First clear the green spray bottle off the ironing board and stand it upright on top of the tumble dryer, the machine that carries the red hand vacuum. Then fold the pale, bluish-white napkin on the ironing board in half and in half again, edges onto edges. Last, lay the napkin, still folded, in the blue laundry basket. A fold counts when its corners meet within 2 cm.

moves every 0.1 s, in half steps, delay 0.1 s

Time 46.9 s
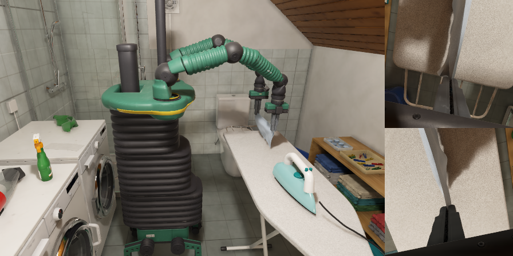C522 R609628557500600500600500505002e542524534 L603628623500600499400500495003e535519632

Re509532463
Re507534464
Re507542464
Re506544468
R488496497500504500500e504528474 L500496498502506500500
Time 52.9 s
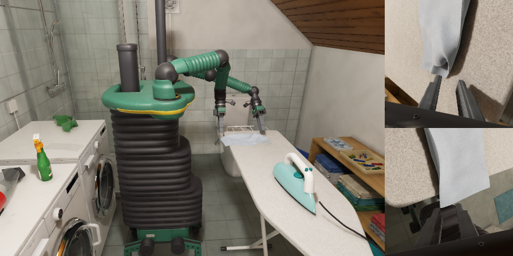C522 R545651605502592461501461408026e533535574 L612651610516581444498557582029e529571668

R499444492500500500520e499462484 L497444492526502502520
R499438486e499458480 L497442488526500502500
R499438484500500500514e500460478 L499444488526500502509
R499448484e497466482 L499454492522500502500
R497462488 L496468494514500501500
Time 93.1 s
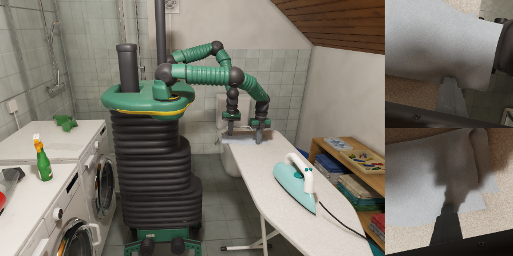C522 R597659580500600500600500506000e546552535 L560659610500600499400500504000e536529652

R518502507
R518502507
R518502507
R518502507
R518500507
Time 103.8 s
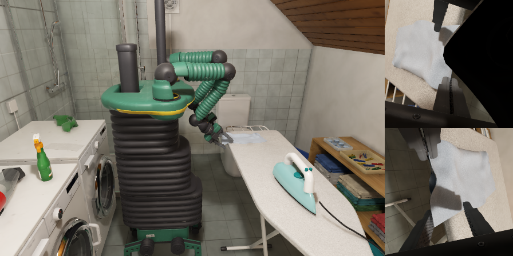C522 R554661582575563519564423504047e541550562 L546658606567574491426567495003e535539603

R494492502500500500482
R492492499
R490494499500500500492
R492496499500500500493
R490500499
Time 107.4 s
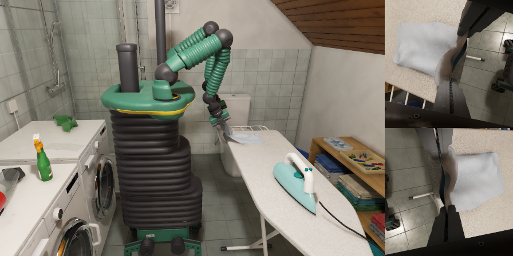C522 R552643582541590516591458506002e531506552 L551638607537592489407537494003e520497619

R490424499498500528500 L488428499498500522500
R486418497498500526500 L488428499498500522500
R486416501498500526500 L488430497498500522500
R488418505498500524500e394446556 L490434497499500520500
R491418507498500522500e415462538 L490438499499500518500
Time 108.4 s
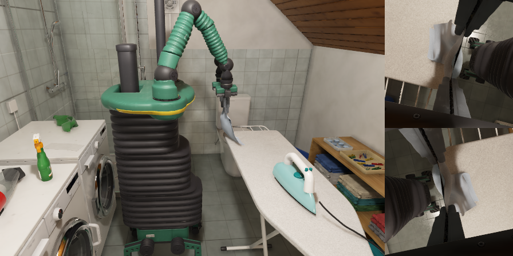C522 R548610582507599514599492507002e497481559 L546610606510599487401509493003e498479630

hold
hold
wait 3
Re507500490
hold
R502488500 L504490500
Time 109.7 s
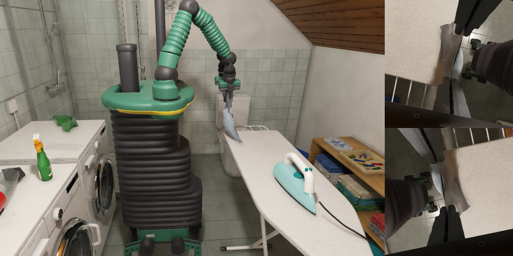C522 R553601583509599514599490506002e493479557 L551601608511598487401511494003e492476631

R559438510500500496500e503506508 L559438514502500496500
R576460508500500496500e534514505 L575458512502500496500
R588478505500500496500e554520500 L588478509502500496500
R592490505e564526497 L592492507
R590498505502500496500e567530493 L590500507500500496500
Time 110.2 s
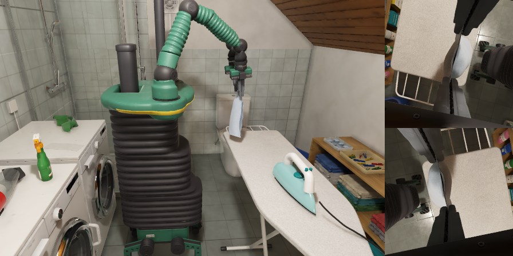C522 R570587586512598514599486507002e496481559 L568587611515598487401514494003e494477632

R584502504502500494500e565532491 L584504508500498494500
R562514503e555530494 L562514507
R524532500e534522499 L526532502
R490544497e514510501 L492544499
R464544495500500500500e500502500 L466546499502500500500
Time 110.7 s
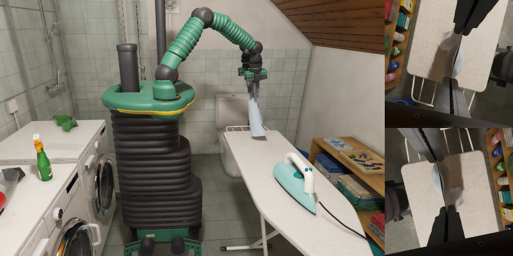C522 R589591587514598514599485507002e511489558 L587591612517598487402516493003e508485633

R446538494500500502500 L448542498502500502500
R438534493500500504500 L440536498502500504500
R436532493499500508500 L436534497500500506500
R434530493499500508500 L436534497499500508500
R434528493499500508500 L436530497501500508500
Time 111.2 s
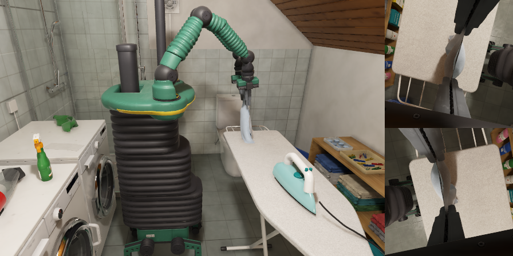C522 R577602586512598514599487507002e509487558 L575602611515598487401514494003e506484633

R436524493499500508500 L436526497501500508500
R436520493 L438522497502500506500
R438516493 L440518498
R444512494500500502500 L444514498
R450508494e484492505 L452510498
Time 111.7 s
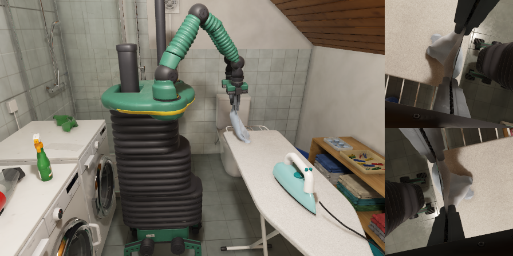C522 R561609585508599514599491507002e504485558 L560608610510599487401509494003e503482633

R464506495e485494507 L464508499
R480502495e494498506
hold
hold
hold
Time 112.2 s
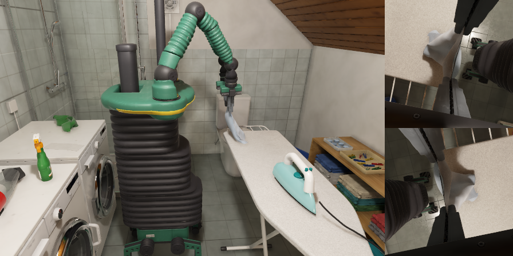C522 R554610585507599514599492507002e501483559 L553610610510599486401509494003e501480633

hold
hold
R510484499 L510486503
R526468500 L526470502
R538456501 L540458503
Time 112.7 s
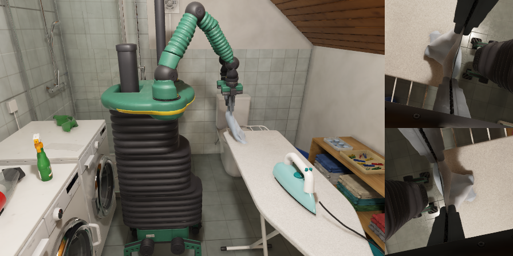C522 R557607585507599514599492506002e501483559 L555607610510599487401509494003e500480633

R546452501500500498500 L546452503
R550450502 L550450504
R550448504 L550450504500498498500
R552450504e516508495 L552452504
R554456504500500498500e523510492 L556456504502500498500
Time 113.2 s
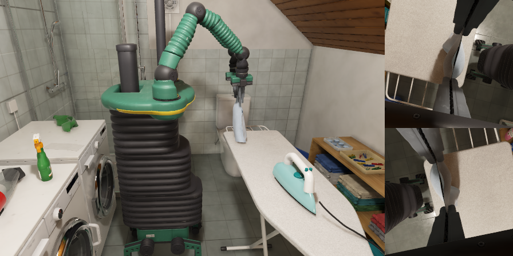C522 R571595586508599514599492507002e503484558 L569595611510599487401510493003e500480633

R560464502500500496500e529514494 L562462503502500498500
R564470503 L564470503500500496500
R568478503502500496500 L568480503
R568486505502500494500 L570486503500500494500e541528493
R570492505500500494500 L570492503
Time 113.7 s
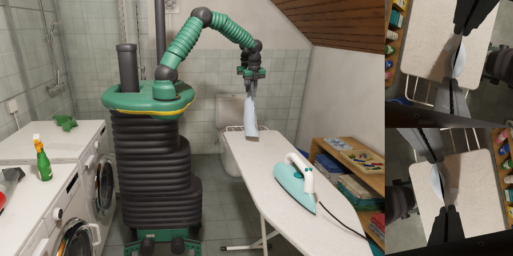C522 R587588587510599514599489507002e509488559 L585588611512598487401511494003e507484633

R570494503500500494500 L570494503500500494500
R570496503502500494500e543546517 L570494505501500492500
R566496503502500494500e541548519 L566496505
R552496504500500494500e533544516 L552496504500500494500
R538496503e525536508 L536496501
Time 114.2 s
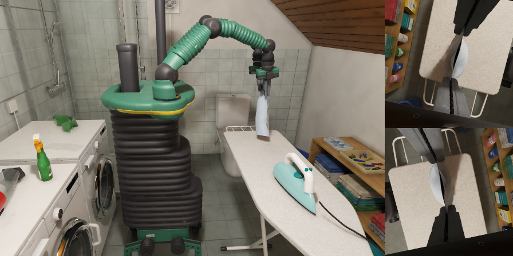C522 R606588588513598514599485507002e521499562 L604587613516598487401515494003e518494632

R516496501e516520503 L516494499
R502496498e506508500 L502496498
hold
hold
hold
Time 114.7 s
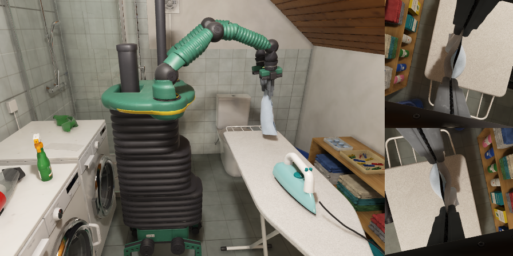C522 R609588588515598514598484507002e524503564 L608587613518598487402517494003e521497632

hold
hold
L496496498
hold
hold
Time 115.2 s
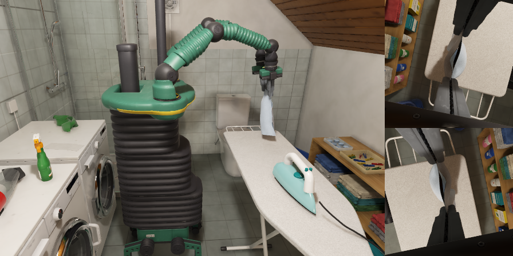C522 R610588588515598514598484507002e524503564 L608587613518598487402517494003e521497632

hold
hold
hold
hold
hold
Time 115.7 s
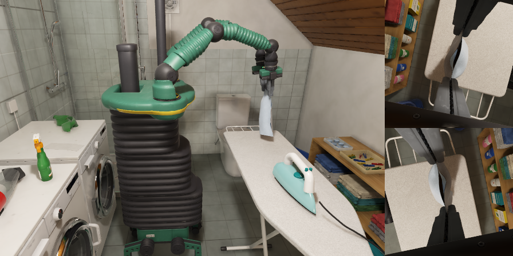C522 R610588588515598514598484507002e524503564 L608587613518598487402517494003e521496632

hold
hold
hold
hold
hold
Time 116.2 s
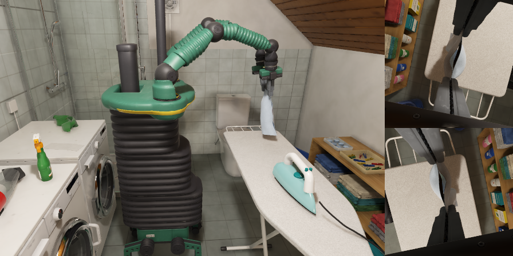C522 R610588588515598514598484507002e524503564 L608587613518598487402517494003e521496632

hold
hold
hold
R512494499501502492500 L514496499501500492500
R528492498501502482500 L532496498501502484500
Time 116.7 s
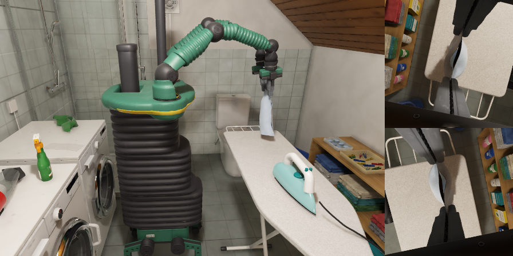C522 R610588588516598514598483506002e524503564 L608587613518597487402518494003e521496632

R540492499502504476500 L546494499502504476500
R548492498502504470500e496494496 L556494500502504470500
R554490498502504468500e499494492 L562494501502504468500
R556490498502504468500e500498498 L562494499502504468500
R559492494500506468500e504504500 L566496497501504466500
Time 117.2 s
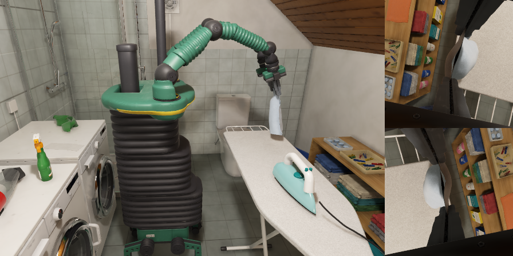C522 R623586588539591515592460503002e522502563 L623586613540591487408540498003e522498632

R563496495501506466500 L568502497501504466500
R569500495501504466500 L572504497501504466500
R571502493501504466500 L577506496501504466500
R573504491501504466500 L579508496500504468500
R571510491500504468500 L575512496500504468500
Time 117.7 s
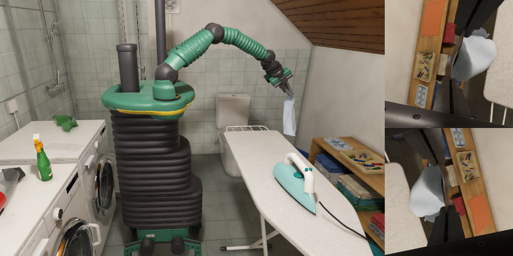C522 R641587588564576513577436499002e525506565 L643588611564575485424565501003e527504633

R559526492500504474500 L558530496500504474500
R541546493499504480500 L538550499501502482500
R520560496501502488500 L518562501501500490500
R506566498 L504570500
R498568498 L500570500
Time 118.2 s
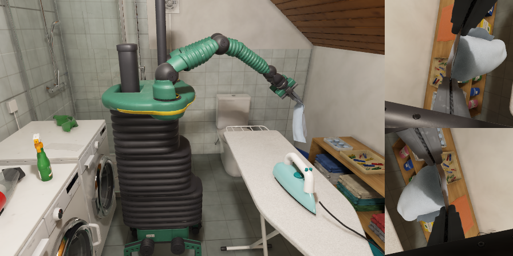C522 R654599587576564511564424497002e531518567 L655600611575564483435576503003e534517634

R496570496 L498570500
R498572496 L498570500
R498572498 L500570502
R498572498 L500570502
R498572498 L498570500
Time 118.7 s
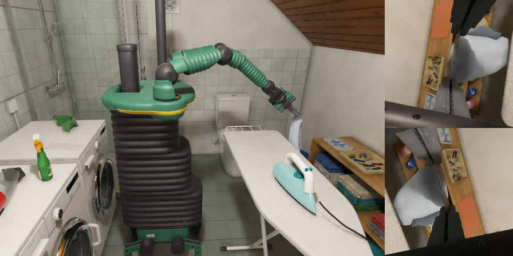C522 R654621587576564511564424497002e537534567 L655622611575564483435576503003e540534634

R494570498 L494570500
R488568497 L490568499
R478564496500500502500 L478560498502500502500
R466556493500500504500 L466552497502500504500
R456546493502500506500 L456542497502498506500
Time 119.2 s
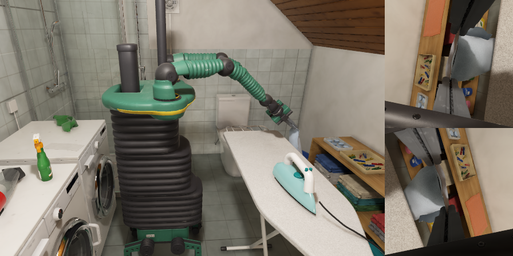C522 R651639586575565511565424497002e539545566 L651640611573566483434575503003e541545634

R450536494501500508500 L450534496501498508500
R444528496501498510500 L446528496501500508500
R440526494501500510500 L444524494499500510500
R440520494501500510500 L442518494499500512500
R438516493499500512500 L438514495501500512500
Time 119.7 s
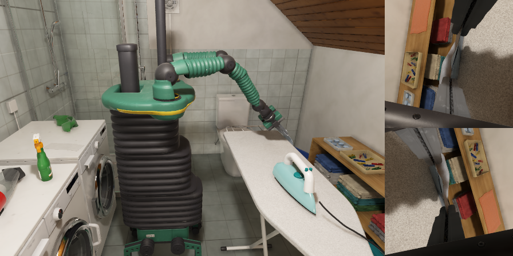C522 R638647586571570511571429497002e540541563 L639648610569571483429570503003e541541632

R436508493499500514500 L436508495501500512500
R436502495501500514500 L436502495501500514500e494468498
R434498493501500516500 L436498493501500516500e494468500
R434496493501500516500 L436496493501500516500e492466497
R434496495501500516500 L436494495503500516500e490464493
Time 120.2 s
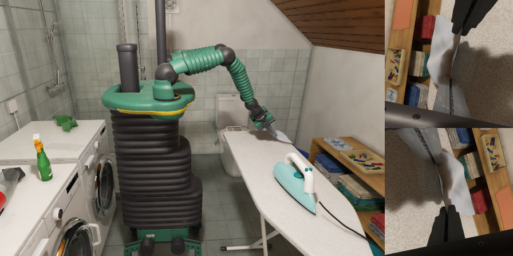C522 R622649584562578511579438497002e539532562 L622650609560578484421561503003e539532632

R436496493501500516500 L436494495503500516500
R436494493501500518500 L436494493501500518500
R436492493501500518500 L436492493501500518500
R434492495501500520500 L436492495501500520500
R434492493501500520500 L436492495501500520500
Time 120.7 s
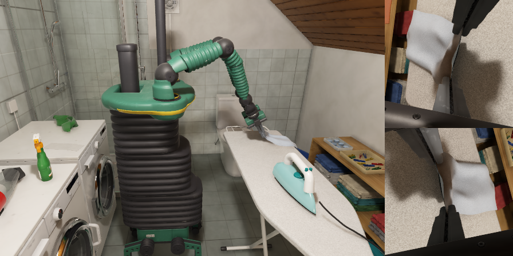C522 R603648583547587512588453496002e535520560 L604649608546587484412547504003e536520630

R434492493501498520500 L434492495500500522500
R434492495500498522500 L434490495502500522500
R436486493501500520500 L436486495502500520500
R438478493501500518500 L438480493502500520500
R442468494501500518500 L442466494501500518500
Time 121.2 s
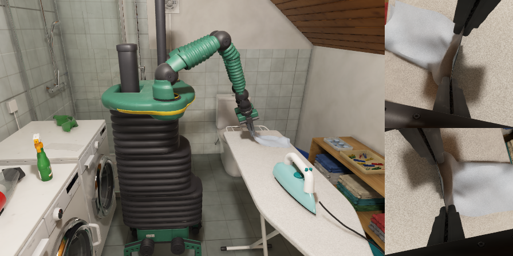C522 R586645582531594513595469496002e531511560 L587646607529594485405530504003e532512629

R448456494501500516500 L450454496501500514500
R458444497499500510500e464452503 L460444497501500510500
R466436495500500506500e460452503 L468436498501500508500
R474432496500500506500e458454505 L474432498
R478434498 L478434498500500504500
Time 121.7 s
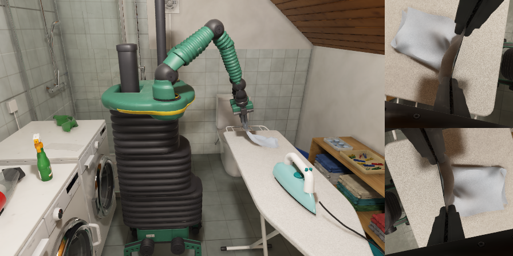C522 R577633581524596514597477496002e523501560 L578633606522597486403523504003e525502629

R482444497 L482444499500500504500
R486456497500500502500 L486456499
R492474499 L492474497
hold
R498498498e504502494 L500496500
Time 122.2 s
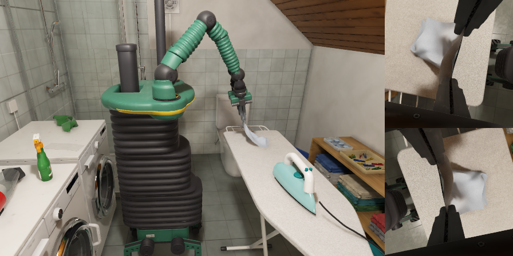C522 R573622581522597513598479496002e514492561 L574623606520597485402521504003e517492630

Re505502492
hold
hold
hold
hold
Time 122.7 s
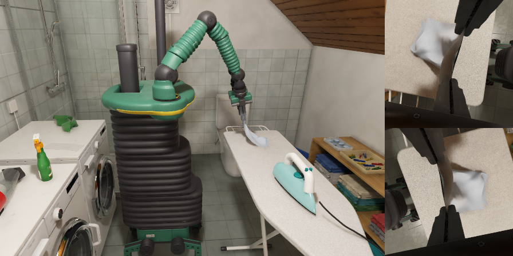C522 R573622581522597513598479496002e514492560 L574622606520597485402521504003e517492630

R492494497500494502500 L488496497502494502500
R486492495500488504500 L476494494502488504500
R482490493500486504500 L469492492500484504500
R482490493500484504500e500496494 L467490489500484506500
R481490493500482506500e500496496 L467490491500484506500
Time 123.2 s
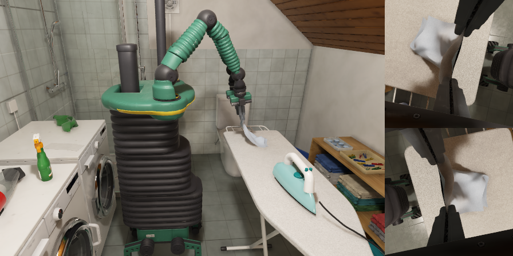C522 R571621580518597515598481504002e514491558 L570622605519597487402519495003e515491627

R481490493500484506500e498496496 L467490491500484506500
R475488492500484506500e490492497 L461488491500484506500
R467482491500486506500e482488501 L455482491500486506500
R459474491500490506500e474482502 L453476490500490506500
R453472490500494506500e468480504 L450474492500494506500
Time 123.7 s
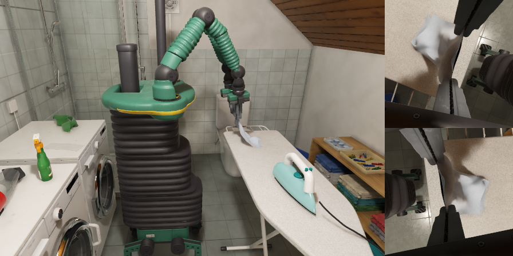C522 R564618578511598516597486518002e511489557 L560618602516598489403514481003e509486623

R453472490500498506500e464480505 L452472492500498506500
R456472493498500506500e466480501 L454472493500500506500
R462474493 L460474493
R468480494498500504500 L468480494500500504500
R480488497 L482488497
